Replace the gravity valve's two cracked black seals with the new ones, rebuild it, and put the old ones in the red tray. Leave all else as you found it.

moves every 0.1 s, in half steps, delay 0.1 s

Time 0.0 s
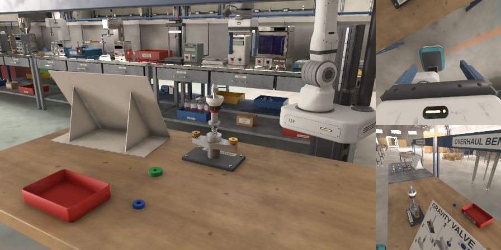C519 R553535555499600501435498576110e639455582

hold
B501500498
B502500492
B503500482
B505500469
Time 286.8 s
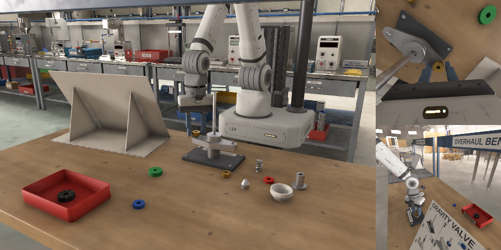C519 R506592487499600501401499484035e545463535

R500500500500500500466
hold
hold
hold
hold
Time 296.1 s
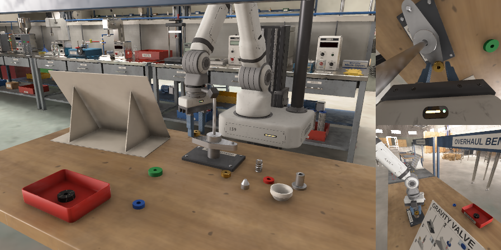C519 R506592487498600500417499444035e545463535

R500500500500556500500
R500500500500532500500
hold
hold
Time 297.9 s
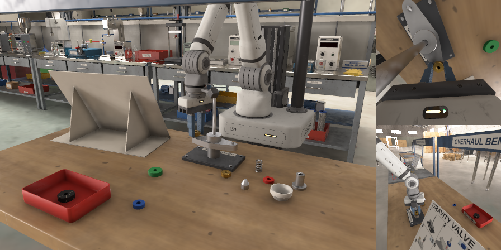C519 R506592487499600499429499430026e545463535

R498498501500404500500
R498496501500404500500
R500496500500406500500
R500496500500422500500
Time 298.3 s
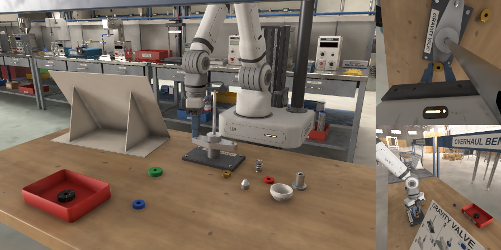C519 R505592487499600499491499400026e545463535

R500496500500444500500
R500496500500470500500
hold
hold
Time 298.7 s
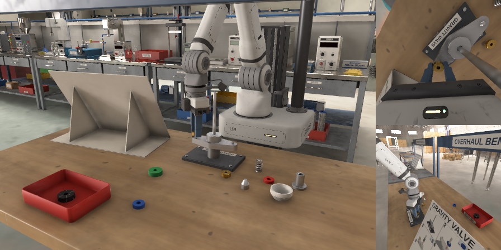C519 R505592486500600498533499405026e545463535

hold
hold
R500496500500500500515
R500496500500500500509
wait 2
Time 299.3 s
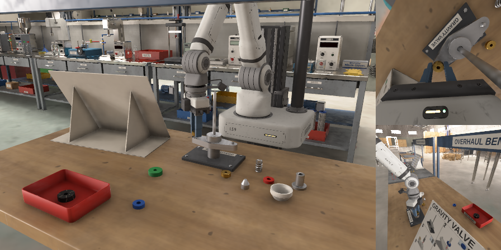C519 R505592486500600498533499406033e545462535

hold
hold
R500500500500520500500
R500500500500542500500
R500500500500566500500
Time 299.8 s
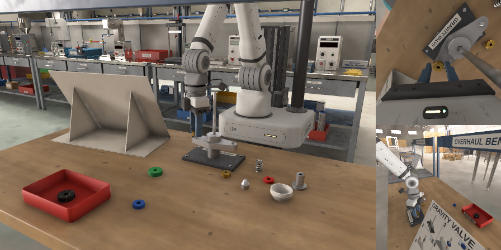C519 R505592486500600498528499404035e545462535

R500500500500584500500
R500500500500594500500
R500500500500596500500
R501502502500596500500
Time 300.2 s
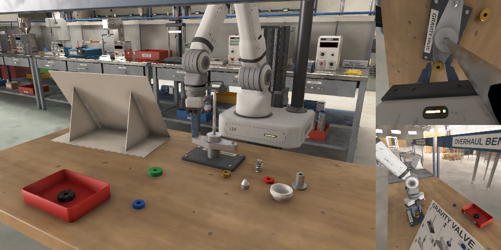C519 R505592487499600499473498404035e545462535

R501502502500596500500
R500500500500596500500
R500500500500594500500
R500500500500578500500
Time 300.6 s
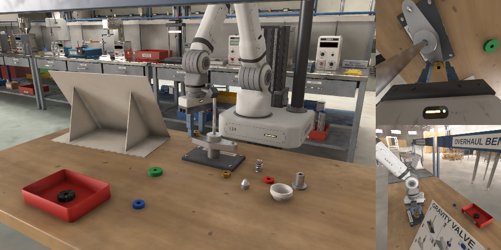C519 R506592487498600499417498444035e545462535

R500500500500556500500
R500500500500530500500
hold
hold
